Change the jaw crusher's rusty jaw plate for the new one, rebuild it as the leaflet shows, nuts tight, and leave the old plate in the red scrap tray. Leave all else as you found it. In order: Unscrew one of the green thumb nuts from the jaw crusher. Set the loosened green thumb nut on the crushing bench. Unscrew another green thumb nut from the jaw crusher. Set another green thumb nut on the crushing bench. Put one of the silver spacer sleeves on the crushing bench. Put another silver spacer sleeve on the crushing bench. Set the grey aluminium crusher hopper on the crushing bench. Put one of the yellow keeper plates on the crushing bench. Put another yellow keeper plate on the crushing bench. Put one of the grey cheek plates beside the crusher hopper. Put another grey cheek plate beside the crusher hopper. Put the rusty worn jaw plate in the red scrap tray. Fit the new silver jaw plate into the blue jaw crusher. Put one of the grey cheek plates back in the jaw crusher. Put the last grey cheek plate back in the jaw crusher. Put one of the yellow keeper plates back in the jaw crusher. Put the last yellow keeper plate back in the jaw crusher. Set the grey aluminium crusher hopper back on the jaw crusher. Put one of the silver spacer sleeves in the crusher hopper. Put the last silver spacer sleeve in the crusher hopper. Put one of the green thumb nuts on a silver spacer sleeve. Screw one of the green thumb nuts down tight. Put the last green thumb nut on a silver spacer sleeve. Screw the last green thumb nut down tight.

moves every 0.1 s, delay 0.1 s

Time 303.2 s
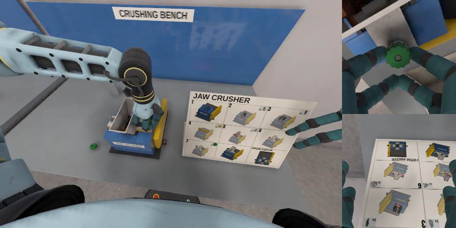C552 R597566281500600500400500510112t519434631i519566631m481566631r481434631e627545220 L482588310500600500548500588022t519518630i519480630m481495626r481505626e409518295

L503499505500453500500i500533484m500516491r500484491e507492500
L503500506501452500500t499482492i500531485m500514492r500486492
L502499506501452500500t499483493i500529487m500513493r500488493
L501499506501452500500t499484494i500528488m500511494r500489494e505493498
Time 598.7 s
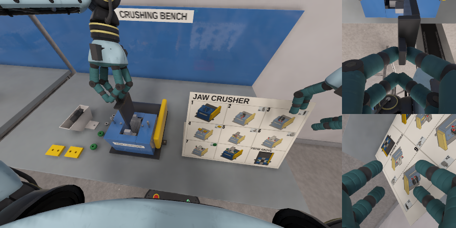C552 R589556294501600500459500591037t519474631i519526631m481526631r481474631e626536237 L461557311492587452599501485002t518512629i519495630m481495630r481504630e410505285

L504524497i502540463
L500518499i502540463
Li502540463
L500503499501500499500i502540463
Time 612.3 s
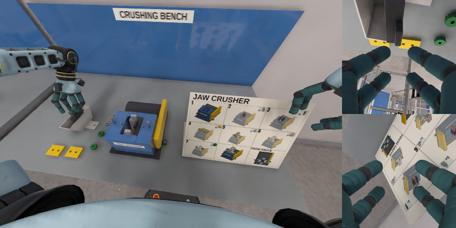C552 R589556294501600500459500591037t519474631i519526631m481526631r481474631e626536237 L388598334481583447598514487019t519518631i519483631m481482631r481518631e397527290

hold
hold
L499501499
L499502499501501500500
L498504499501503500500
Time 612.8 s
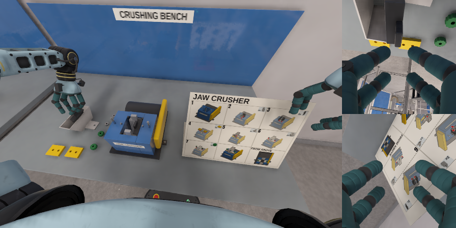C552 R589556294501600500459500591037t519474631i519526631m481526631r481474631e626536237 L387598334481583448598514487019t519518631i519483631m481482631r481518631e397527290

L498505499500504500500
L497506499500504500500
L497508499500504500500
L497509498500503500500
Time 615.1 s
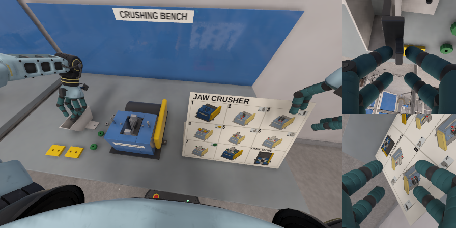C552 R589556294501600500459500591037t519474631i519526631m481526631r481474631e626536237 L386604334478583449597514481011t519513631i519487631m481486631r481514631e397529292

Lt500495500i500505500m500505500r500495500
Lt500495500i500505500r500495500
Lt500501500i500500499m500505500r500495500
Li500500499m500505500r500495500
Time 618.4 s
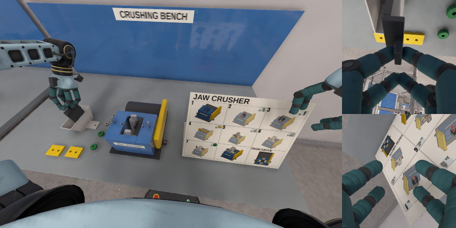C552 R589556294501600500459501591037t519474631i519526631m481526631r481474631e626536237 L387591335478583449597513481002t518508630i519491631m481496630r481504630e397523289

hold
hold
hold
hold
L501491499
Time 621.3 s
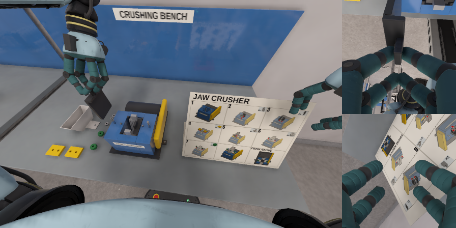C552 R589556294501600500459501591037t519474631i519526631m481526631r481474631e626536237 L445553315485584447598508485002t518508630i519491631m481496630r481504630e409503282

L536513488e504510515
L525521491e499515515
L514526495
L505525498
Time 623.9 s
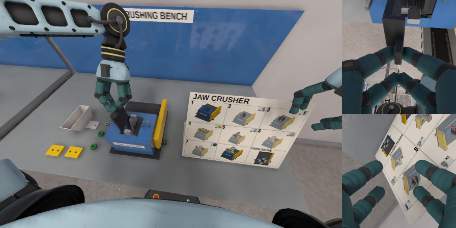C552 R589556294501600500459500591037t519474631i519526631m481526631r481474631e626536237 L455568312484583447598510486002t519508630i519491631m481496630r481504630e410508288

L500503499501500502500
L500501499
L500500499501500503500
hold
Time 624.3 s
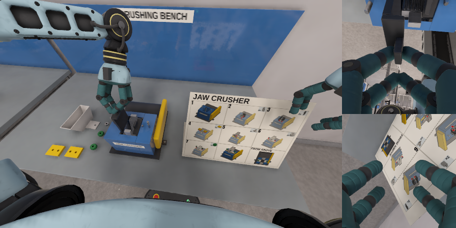C552 R589556294501600500459500591037t519474631i519526631m481526631r481474631e626536237 L455569312483583448598511486002t519508630i519491631m481496630r481504630e410508289

L500500499501500502500
L500501499
L500503499
L500504499500500500500
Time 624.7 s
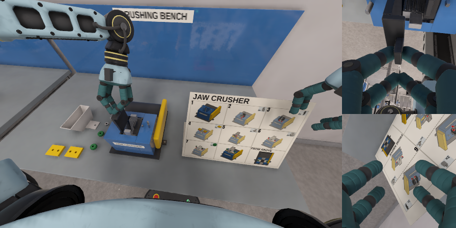C552 R589556294501600500459500591037t519474631i519526631m481526631r481474631e626536237 L456570312481583448598513486002t519508630i519491631m481496630r481504630e411508289

L500505499
L499505499
L499505499
L499505499500500499500
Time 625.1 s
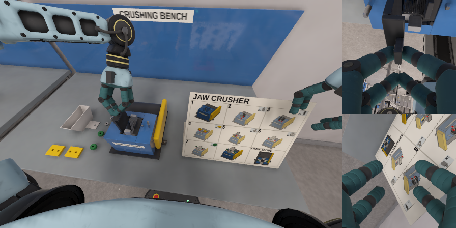C552 R589556294501600500459500591037t519474631i519526631m481526631r481474631e626536237 L456572312482583448598513486002t519508630i519491631m481496630r481504630e411509290

hold
L500501499
hold
hold
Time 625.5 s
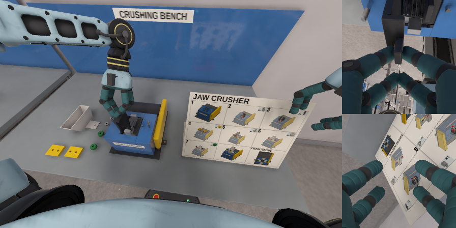C552 R589556294501600500459500591037t519474631i519526631m481526631r481474631e626536237 L456574312482583447598512486002t519508630i519491631m481496630r481504630e411509290

hold
L500500499
L499502499
L499506499
L499509499
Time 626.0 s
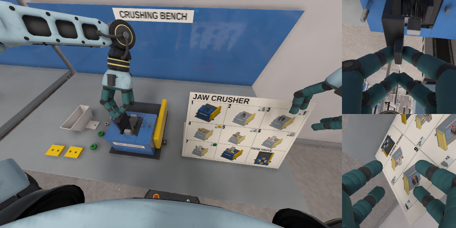C552 R589556294501600500459500591037t519474631i519526631m481526631r481474631e626536237 L456574312482583447598512486002t519508630i519491631m481496630r481504630e411510290

L499511499
L500513498
L500514498
L500515498
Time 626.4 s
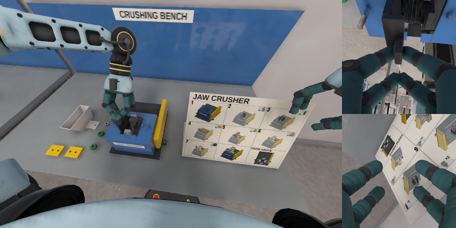C552 R589556294501600500459500591037t519474631i519526631m481526631r481474631e626536237 L456579312482583447598512486002t519508630i519491631m481496630r481504630e411511292

L500515499
L500515500
L500514501
L500514501t500472483i500545455
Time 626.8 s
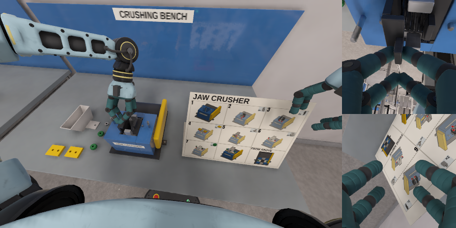C552 R589556294501600500459500591037t519474631i519526631m481526631r481474631e626536237 L456584312482583447598512486002t519508630i519491631m481496630r481504630e411513293

L500512500
L499511499e498508505
L499508499
L499505499e495509503
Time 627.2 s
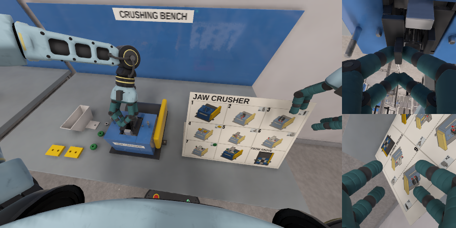C552 R589556294501600500459500591037t519474631i519526631m481526631r481474631e626536237 L456589312482583447598512486002t519508630i519491631m481496630r481504630e411515295

hold
L500500499
hold
hold
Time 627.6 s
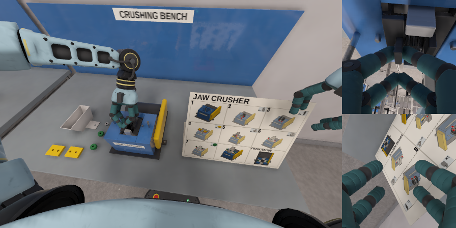C552 R589556294501600500459500591037t519474631i519526631m481526631r481474631e626536237 L456591312482583447598512486002t519508630i519491631m481496630r481504630e410517295

hold
L500499499
L500500499
L500501498
L500502498
L500503499
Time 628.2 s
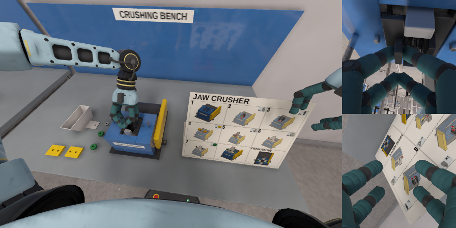C552 R589556294501600500459500591037t519474631i519526631m481526631r481474631e626536237 L456591312482583447598512486002t519508630i519491631m481496630r481504630e411517295

L499503499
L499502499
L500502499
L500502500
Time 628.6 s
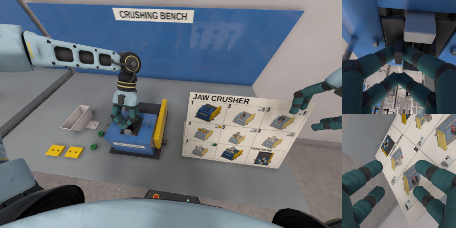C552 R589556294501600500459500591037t519474631i519526631m481526631r481474631e626536237 L456593312482583447598512486002t519508630i519491631m481496630r481504630e411518296

hold
L500498499
L500498499
hold
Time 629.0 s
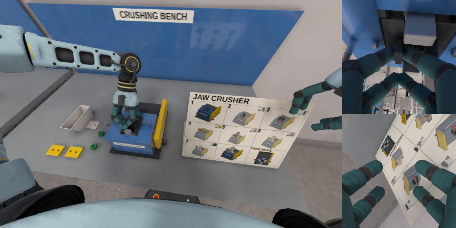C552 R589556294501600500459500591037t519474631i519526631m481526631r481474631e626536237 L456593312483583448598512486002t519508630i519491631m481496630r481504630e411518296

hold
hold
hold
L500499499500500500500t500477487i500540465m500534472r500465471
Lt500491496i500518490m500515492r500485492
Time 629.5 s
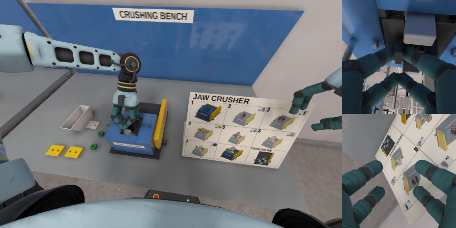C552 R589556294501600500459500591037t519474631i519526631m481526631r481474631e626536237 L456593312482583447598512486002t519508630i519491631m481495630r481505630e411518296

Lt500501500i500499500m500499500r500501500
Lt500503500i500497500m500497500r500503500
Lt500505500i500496500m500496500r500505500
Lt500507500i500496499m500493500r500508500
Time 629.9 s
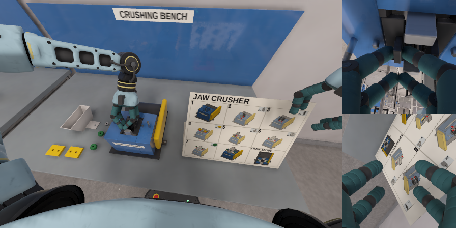C552 R589556294501600500459500591037t519474631i519526631m481526631r481474631e626536237 L456593312483583447598511486008t519510630i519487631m481492630r481508630e411518296

Lt500508501i500496500
Lt500509502i500498500m500495501r500506501
Lt500509502
Lt500509502m500498500
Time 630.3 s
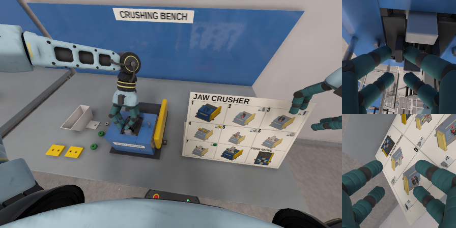C552 R589556294501600500459500591037t519474631i519526631m481526631r481474631e626536237 L456593312483583447598512486014t519513630i519484631m481486631r481514631e411518296

Lt500510502
L502501499m500499500r500502500
Lt500510502
Lr500502500
Lt500510503
Lt500510503
Lt500511503r500502501
Lr500501501
Lr500500501
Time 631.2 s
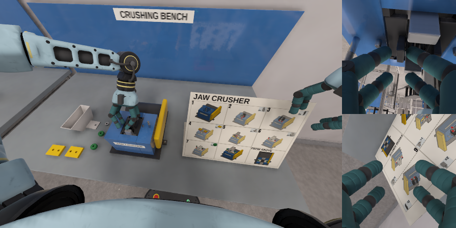C552 R589556294501600500459501591037t519474631i519526631m481526631r481474631e627536238 L456592312483583448598511486016t518516631i519484631m481485631r481516631e411518296

hold
Lt500511502
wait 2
L502498499r500500499
L501494499t501511502
L500488500
L499483500t501508502
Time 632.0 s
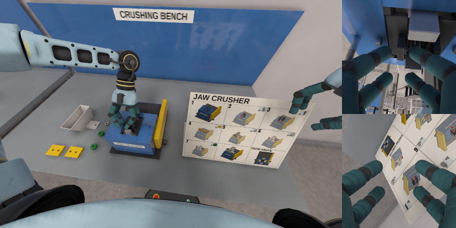C552 R589556294501600500459501591037t519474631i519526631m481526631r481474631e626536237 L455591312483583448598511486023t519522632i519484631m481485631r481516631e410517295

L497478500t501504501
L496476499t500495499
L495478499t499490498
L496480500
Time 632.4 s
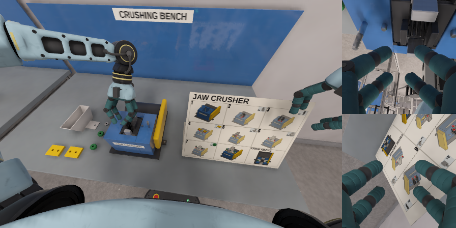C552 R589556294501600500459500591037t519474631i519526631m481526631r481474631e626536237 L454583312483584448598512486022t519521632i519484631m481485631r481516631e409514293

L497485500t500494499r500500501
L498488500
L498493499
hold
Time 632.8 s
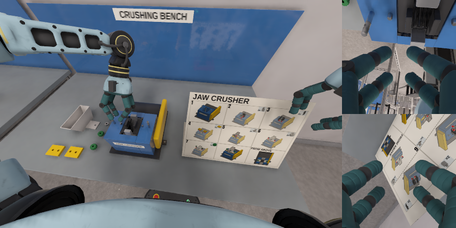C552 R589556294501600500459500591037t519474631i519526631m481526631r481474631e626536237 L454579313483583448598512486016t519516631i519484631m481485631r481516631e409513292

hold
hold
L495500499501497500500t500506500i500495500m500494500r500506500
L491501498503494500500t500518500i500483500m500482500r500518500
L483501497505490500500t500520500i500480500m500479500r500521500
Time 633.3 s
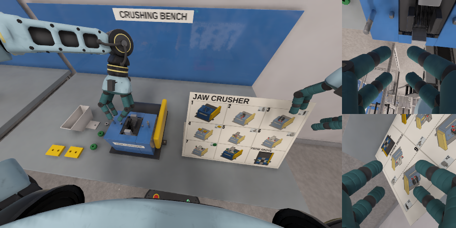C552 R589556294501600500459500591037t519474631i519526631m481526631r481474631e626536237 L452579313484584448599512489027t519522631i519479631m481479631r481521632e407513291

L477501496506487500500
L471501495507484500500
L468502494508482501500
L468503494509481501500
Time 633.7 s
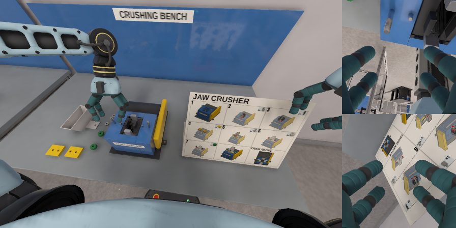C552 R589556294501600500459500591037t519474631i519526631m481526631r481474631e626536237 L444580312493588453599512507056t519536631i519464631m481464631r481537632e397514283

L468504494509481501500e466517469
L468504494509481501500
L467504494509481501500
L467504494509481502500
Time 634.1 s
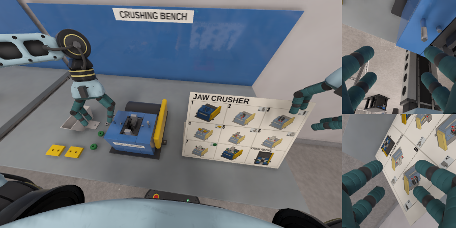C552 R589556294501600500459500591037t519474631i519526631m481526631r481474631e626536237 L434581310502592462595510530057t519536631i519464631m481463631r481537632e386521272

L467504493508481502500
L468505493508481502500
L468506493508481501500
L469508493509481501500
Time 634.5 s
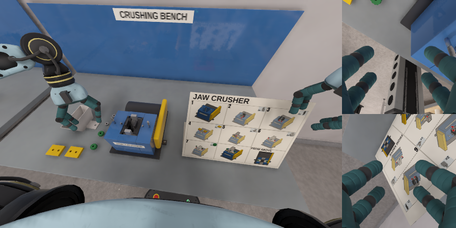C552 R589556294501600500459500591037t519474631i519526631m481526631r481474631e626536238 L423583309509596472585507552057t519537631i519463631m481463631r481537632e376536260

L470509493509481502500e491578477
L470512491507481503500e498564477
L468515488506480505500e500543470
L466518486505479506500e501528466
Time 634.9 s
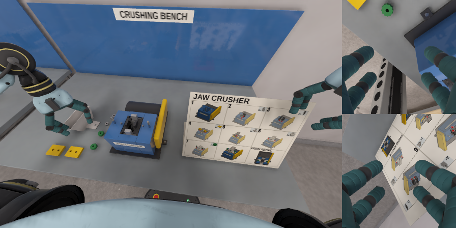C552 R589556294501600500459500591037t519474631i519526631m481526631r481474631e626536237 L413587307513598484572502570057t519537631i519463631m481463631r481537632e374560252

L465520486504479507500
L464523487504479507500e504517466
L465526489504480507500
L466528489504480508500
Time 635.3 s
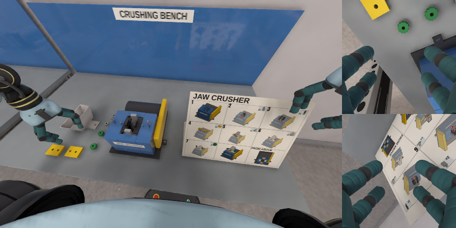C552 R589556295501600500459500591037t519474631i519526631m481526631r481474631e626536238 L402594304510599492553502585057t519537631i519463631m481463631r481537632e375567240

L468529488504480508500
L470530489504480507500
L472533489504480507500e511513471
L474537491503482506500
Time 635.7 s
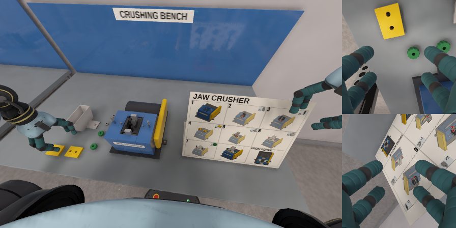C552 R589556295501600500459500591037t519474631i519526631m481526631r481474631e626536238 L391604301504600498532500595057t519537631i519463631m481463631r481537632e379574230

L477542492502485504500
L483543495501489503500
L489541498501492502500e508511490
L494533500
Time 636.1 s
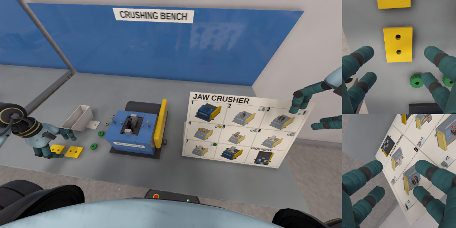C552 R589556295501600500459500591037t519474631i519526631m481526631r481474631e626536238 L385619299501600500517500599057t519537631i519463631m481463631r481537632e382576224

L496524500500497501500
L498514499
hold
L500502499
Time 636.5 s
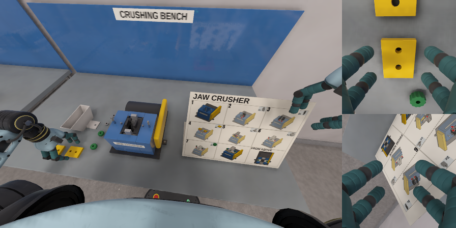C552 R589556295501600500459500591037t519474631i519526631m481526631r481474631e626536238 L384625299500600500514500599057t519537631i519463631m481463631r481537632e382578224

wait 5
L500499500
hold
hold
hold
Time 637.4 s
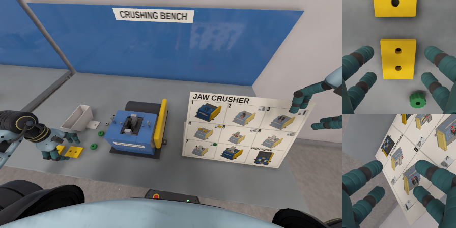C552 R589556295501600500459500591037t519474631i519526631m481526631r481474631e626536238 L384625300500600500514500599057t519537631i519463631m481463631r481537632e382578224

L501500499
L501502498
L500503497
L500504497
L499504498
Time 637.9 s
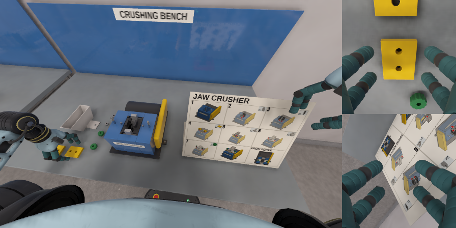C552 R589556295501600500459500591037t519474631i519526631m481526631r481474631e626536238 L384626299500600500515500599057t519537631i519463631m481463631r481537632e383578223

L500505499
L500505499
L500506499
L499506498
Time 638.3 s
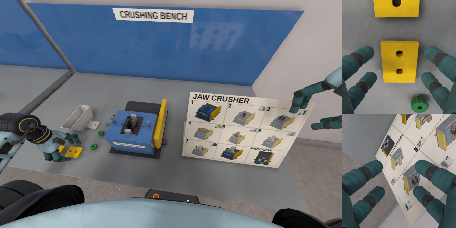C552 R589556295501600500459500591037t519474631i519526631m481526631r481474631e626536238 L384628299500600500515500599057t519537631i519463631m481463631r481537632e383578223

L499506498
L499506498
L500506499
L500506499
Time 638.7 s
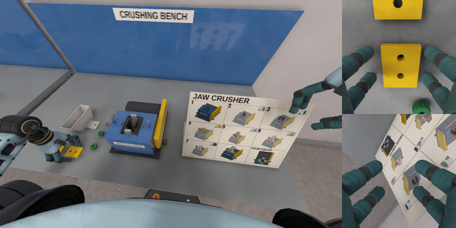C552 R589556295501600500459500591037t519474631i519526631m481526631r481474631e626536238 L384630299500600500514500599057t519537631i519463631m481463631r481537632e383578223

L500506499
L500506499
L500499499
L500499499
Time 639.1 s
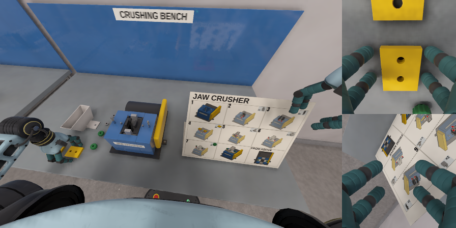C552 R589556295501600500459500591037t519474631i519526631m481526631r481474631e626536238 L384631299500600500514500599057t519537631i519463631m481463631r481537631e383579223

hold
hold
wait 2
Lt500496500i500504500m500504500r500497500
Lt500492500i500508500m500508500r500492500
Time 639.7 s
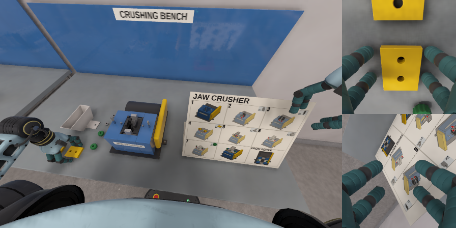C552 R589556295501600500459500591037t519474631i519526631m481526631r481474631e626536238 L384631299500600500514500599056t519536631i519464631m481463631r481537631e383579223

L500498499t500496499i500507499m500507499r500493499
Lt500491498i500514497m500514497r500485497
Lt500488497i500520495m500520495r500479495
Lt500487497i500521495m500520495r500479495
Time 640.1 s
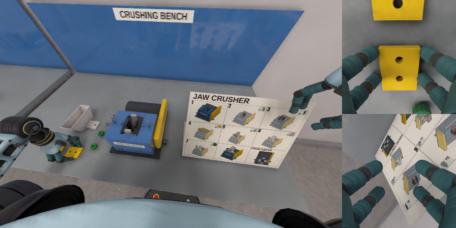C552 R589556295501600500459501591037t519474631i519526631m481526631r481474631e626536238 L384631299500600500514500599044t519530630i519471630m481471630r481531631e383579223

hold
hold
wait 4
L501493499
L501485499501499500500
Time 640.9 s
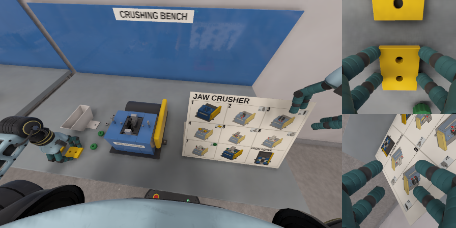C552 R589556295501600500459501591037t519474631i519526631m481526631r481474631e626536238 L384631299500600500514500599043t519530630i519471630m481472630r481530631e383579223

L502473499
L504465500501499499500t500487497i500520494m500520494r500479494
L508458501
L512454504i500521493
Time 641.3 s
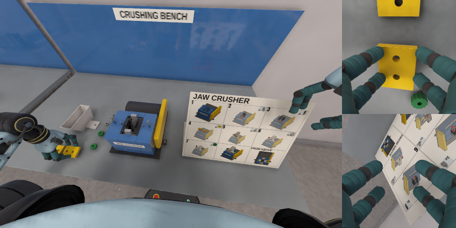C552 R589556295501600500459501591037t519474631i519526631m481526631r481474631e626536238 L385622299500600501513499599034t519525629i519475630m481475630r481525630e383578223

L518453504m500522493
L522453505e488485519
L526456506e486478520
L527458507
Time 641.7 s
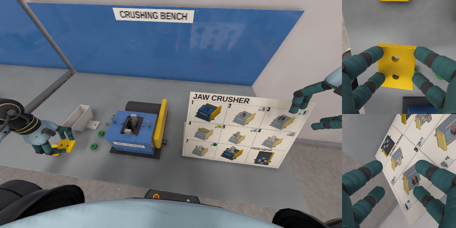C552 R589556295501600500459501591037t519474631i519526631m481526631r481474631e626536238 L391607300500600501513499599034t519524629i519475631m481474631r481525630e379574229

L528459506
L529459505
L532460507
L535462509t500490498m500522492r500482494
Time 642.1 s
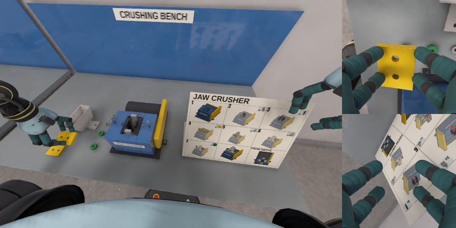C552 R589556295501600500459501591037t519474631i519526631m481526631r481474631e626536238 L400593303500600501513499599034t519524629i519475631m481474631r481525630e376568238

L539469511
L543475512
L546481513i500520493m500521493r500484495
L547486513t500508502i500486504m500489503r500510503
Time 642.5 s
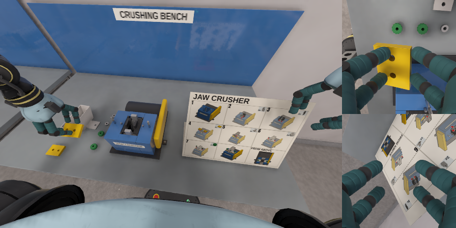C552 R589556295501600500459501591037t519474631i519526631m481526631r481474631e626536238 L413583307500600501514499599009t519516628i519491625m481490626r481512626e373556250

L547491514t500510503m500482506
L490502496500500500500
Li500492502
hold
